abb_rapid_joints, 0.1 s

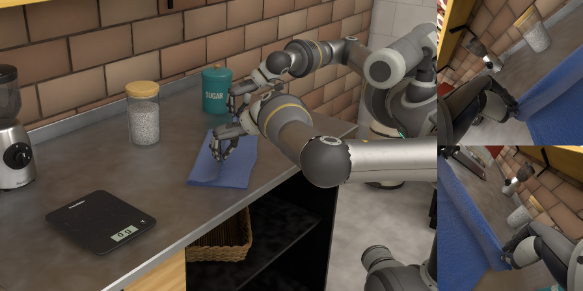R joints -7 92 43 125 62 -53 38, 642 -352 480, 22 -5 -98, 97 13 21, 0, tips 14 28 104, 18 42 105, 3 40 106, -11 38 102, -24 40 92. L joints 129 18 -93 105 46 -77 82, 704 -78 480, 21 -5 -98, -95 22 -22, 0, tips 13 -30 105, 18 -42 105, 6 -42 105, -10 -38 103, -23 -40 92. Torso joints 124. Camera 794 1092 1093, -6 -89 -45, -100 7 1
T_ROB_R: MoveAbsJ [-6.9,92.1,43.4,125.0,61.8,-52.6,38.2], vmax, fine, tool0;
T_ROB_R: g_MoveTo 0.0;
T_ROB_R: Set_thumb [14.0,28.3,104.4];
T_ROB_R: Set_index [18.1,41.6,105.3];
T_ROB_R: Set_middle [3.4,39.5,105.9];
T_ROB_R: Set_ring [-10.7,38.1,102.0];
T_ROB_R: Set_little [-23.6,39.8,92.2];
T_ROB_L: MoveAbsJ [128.9,17.9,-93.0,105.5,46.4,-76.6,81.8], vmax, fine, tool0;
T_ROB_L: g_MoveTo 0.0;
T_ROB_L: Set_thumb [12.6,-29.6,104.5];
T_ROB_L: Set_index [17.6,-41.6,105.3];
T_ROB_L: Set_middle [6.4,-41.8,105.2];
T_ROB_L: Set_ring [-10.5,-38.4,102.6];
T_ROB_L: Set_little [-23.3,-39.7,91.8];
Set_torso [124.1];

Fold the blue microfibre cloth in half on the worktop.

T_ROB_R: MoveAbsJ [-8.2,86.2,41.6,130.5,55.2,-53.2,39.9], vmax, fine, tool0;
T_ROB_R: g_MoveTo 0.6;
T_ROB_R: Set_thumb [17.4,63.1,85.4];
T_ROB_R: Set_index [14.8,21.1,94.2];
T_ROB_R: Set_middle [4.6,28.8,99.3];
T_ROB_R: Set_ring [-10.6,38.3,101.7];
T_ROB_R: Set_little [-23.4,40.2,92.2];
T_ROB_L: MoveAbsJ [126.7,19.2,-95.4,111.3,41.9,-78.4,86.9], vmax, fine, tool0;
T_ROB_L: Set_thumb [17.5,-64.9,84.8];
T_ROB_L: Set_index [15.2,-21.6,94.7];
T_ROB_L: Set_middle [4.1,-31.8,99.5];
T_ROB_L: Set_ring [-10.4,-38.7,102.5];
T_ROB_L: Set_little [-23.3,-40.4,91.8];
Set_torso [125.0];
